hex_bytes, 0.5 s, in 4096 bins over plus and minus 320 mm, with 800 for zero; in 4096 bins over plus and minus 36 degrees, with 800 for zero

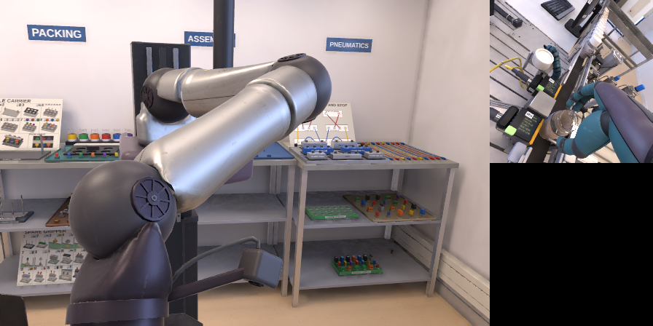R -55 314 150, 0 100 0, 16 0 -99, 53, tips 15 13 124, 24 81 126, 6 81 125, -10 40 66, -22 39 59. Base. Camera 472, 1 25 97, 100 -3 0

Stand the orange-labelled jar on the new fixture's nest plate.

8058008048008008009C58018238008007C68008007CC800800800800800800800800800800
